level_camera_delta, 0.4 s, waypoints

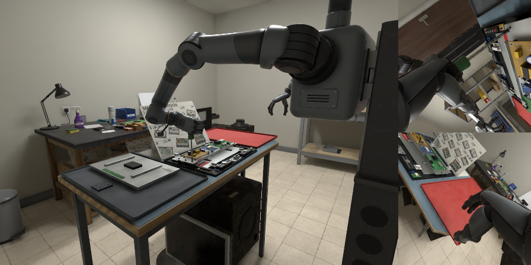R 505 186 1374, 0 100 0, -98 0 22, 63, tips 16 7 123, 27 86 125, 6 86 125, -16 86 121. L 18 189 944, 78 17 60, -57 -19 80, 29, tips 17 6 124, 24 -40 68, 6 -39 65, -13 -39 60. Base. Camera 370, 0 22 98, 100 1 0

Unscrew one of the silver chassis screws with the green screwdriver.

R500500500500500500499t500501500i500499500m500501500r500500500 L496503504499490499501t500500500i500499498m500498495r500499499 B500500500
